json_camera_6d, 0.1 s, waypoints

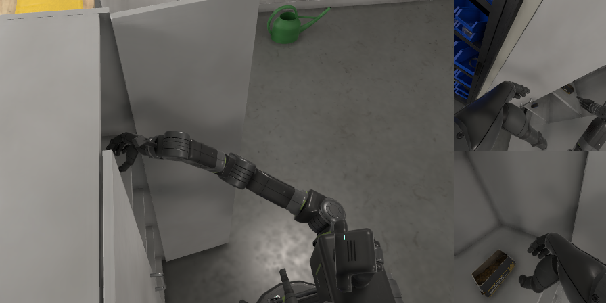R -322 27 1298, -68 63 38, -45 -76 46, 51, tips 15 14 124, 21 80 126, 4 80 125, -13 80 122, -27 82 109. L 85 321 1056, -47 -53 70, 79 -62 6, 96, tips 15 12 123, 21 -106 124, 4 -106 125, -13 -107 122, -28 -104 102. Camera 2476, 4 -52 -85
{"right": {"position": [-0.322, 0.027, 1.298], "rotation": [-0.580, -0.138, -0.803, -0.455, -0.762, 0.460], "gripper": 0.051, "thumb": [0.015, 0.014, 0.124], "index": [0.021, 0.080, 0.126], "middle": [0.004, 0.080, 0.125], "ring": [-0.013, 0.080, 0.122], "little": [-0.027, 0.082, 0.109]}, "left": {"position": [0.085, 0.321, 1.056], "rotation": [-0.402, -0.580, -0.709, 0.785, -0.616, 0.059], "gripper": 0.096, "thumb": [0.015, 0.012, 0.123], "index": [0.021, -0.106, 0.124], "middle": [0.004, -0.106, 0.125], "ring": [-0.013, -0.107, 0.122], "little": [-0.028, -0.104, 0.102]}}

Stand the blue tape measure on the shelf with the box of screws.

{"right": {"position": [-0.350, 0.037, 1.329], "rotation": [-0.598, -0.188, -0.779, -0.372, -0.796, 0.477], "gripper": 0.051, "thumb": [0.015, 0.014, 0.124], "index": [0.021, 0.080, 0.126], "middle": [0.004, 0.080, 0.125], "ring": [-0.013, 0.080, 0.122], "little": [-0.027, 0.081, 0.110]}, "left": {"position": [0.085, 0.320, 1.056], "rotation": [-0.401, -0.580, -0.709, 0.786, -0.615, 0.059], "gripper": 0.096, "thumb": [0.015, 0.012, 0.123], "index": [0.021, -0.106, 0.124], "middle": [0.004, -0.106, 0.125], "ring": [-0.013, -0.107, 0.122], "little": [-0.028, -0.104, 0.102]}}
